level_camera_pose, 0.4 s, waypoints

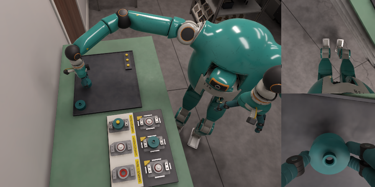R -306 850 608, 1 100 1, -31 -1 95, 45, tips 0 -31 145, 12 31 146, -12 32 146. L 356 609 279, 0 100 0, -87 0 49, 126, tips 0 75 145, 12 -74 147, -12 -74 147. Base. Camera 916, 0 85 53, 100 -1 0
R424713402501600501469499595045t500500500i500500500m500500500 L589652320500600500413500549126t500500500i500500500m500500500 B500500500

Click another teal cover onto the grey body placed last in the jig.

R426707399501600501469499595030t500530489i500475493m500474492
